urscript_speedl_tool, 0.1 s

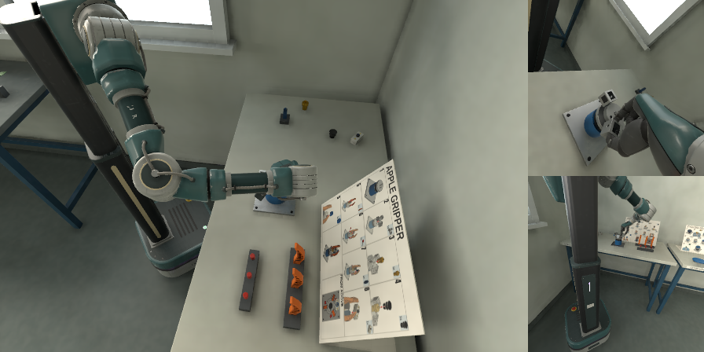R 49 732 522, 6 99 12, -35 -9 93, 13, tips 15 28 124, 15 66 126, 6 45 62, -10 42 56, -22 41 51. Base. Camera 1653, -1 79 61, 100 1 0

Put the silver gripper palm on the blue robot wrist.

speedl(in_tool([0.002, -0.006, 0.024, 0.00, 0.00, 0.00]), a=5)
rq_move(255)
set_thumb([0.000, 0.000, 0.000])
set_index([0.000, 0.000, 0.000])
set_middle([0.000, 0.000, 0.000])
set_ring([0.000, 0.000, 0.000])
set_little([0.000, 0.000, 0.000])
set_base([0.000, 0.000, 0.00])
